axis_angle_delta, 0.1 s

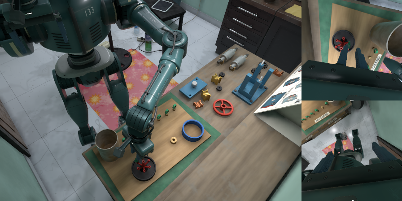R 246 -109 420, 0 0 -100, 0 -100 0, 110. L 561 41 117, 3 -10 -99, -97 -22 0, 22. Base. Camera 842 -41 808, -54 26 -80, 43 90 1

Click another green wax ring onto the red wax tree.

right position: 0.0 0.1 0.0
left position: -3.7 2.2 -0.6; rotation: -0.43 0.89 0.16 0.1
base: 0.0 0.0 0.0
